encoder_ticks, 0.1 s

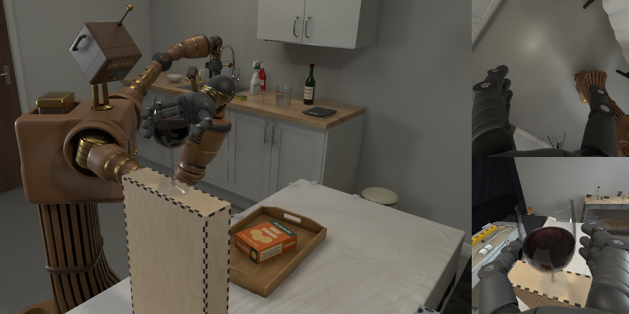R joints 73 42 87 107 108 -72, 351 -708 1367, -49 -85 -18, -87 50 0, 99, tips 0 -60 145, 23 57 147, 0 57 147, -23 57 147. L joints -34 136 37 144 -98 56, 508 687 1180, 0 0 -100, 0 -100 0, 126, tips 0 76 145, 23 -74 147, 0 -74 147, -23 -74 147. Torso joints 630. Camera 405 -1531 1618, 10 93 -36, 100 -9 3
2877,2529,3040,3264,3272,1231,99,0,-60,145,23,57,147,0,57,147,-23,57,147,1664,3598,2471,3691,933,2685,126,0,76,145,23,-74,147,0,-74,147,-23,-74,147,630

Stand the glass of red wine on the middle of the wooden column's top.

2877,2530,3041,3264,3272,1230,99,0,-60,145,23,58,147,0,58,147,-23,58,147,1662,3599,2470,3693,933,2685,126,0,76,145,23,-74,147,0,-74,147,-23,-74,147,630
